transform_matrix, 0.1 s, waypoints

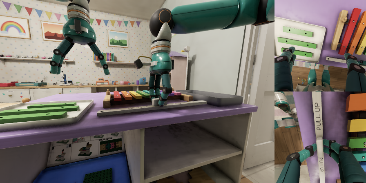R 420 -216 813, 0 0 -100, 99 -13 0, 10, tips 0 -14 145, 12 12 147, -12 13 146. L 529 13 913, 0 0 -100, 0 -100 0, 126, tips 0 75 145, 12 -74 147, -12 -74 147. Camera 171 -35 882, 92 -38 -13, -38 -93 0
right matrix: 0.133 0.991 -0.002 0.420 0.991 -0.133 -0.001 -0.216 -0.001 -0.002 -1.000 0.813; gripper: 0.010; thumb: 0.000 -0.014 0.145; index: 0.012 0.012 0.147; middle: -0.012 0.013 0.146
left matrix: 1.000 0.001 0.000 0.529 0.001 -1.000 0.000 0.013 0.000 0.000 -1.000 0.913; gripper: 0.126; thumb: 0.000 0.075 0.145; index: 0.012 -0.074 0.147; middle: -0.012 -0.074 0.147

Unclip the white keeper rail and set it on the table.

right matrix: 0.133 0.991 -0.002 0.420 0.991 -0.133 -0.001 -0.216 -0.001 -0.002 -1.000 0.811; gripper: 0.000; thumb: 0.000 0.010 0.133; index: 0.012 -0.008 0.138; middle: -0.012 -0.005 0.138
